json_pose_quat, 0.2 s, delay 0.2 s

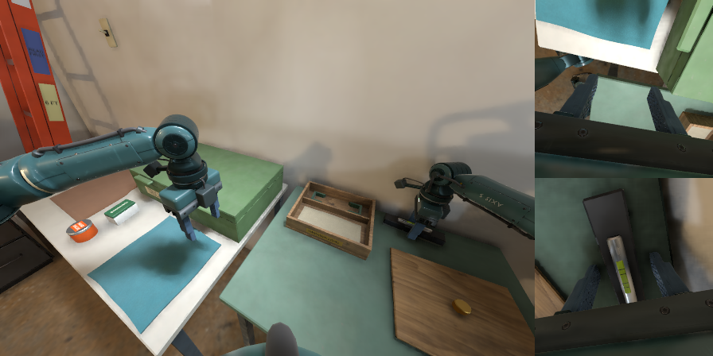R 534 -443 21, 0 0 -100, 86 -52 0, 65. L 390 170 163, 0 0 -100, 90 -43 0, 65. Base. Camera 118 5 482, 82 5 -56, 6 -100 0
{"right": {"position": [0.534, -0.443, 0.021], "rotation": [0.000, 0.871, 0.491, 0.000], "gripper": 0.065}, "left": {"position": [0.390, 0.170, 0.163], "rotation": [0.001, -0.846, -0.532, 0.001], "gripper": 0.065}, "base": [0.000, 0.000, 0.000]}

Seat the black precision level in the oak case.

{"right": {"position": [0.535, -0.443, 0.020], "rotation": [0.000, 0.873, 0.487, 0.000], "gripper": 0.025}}
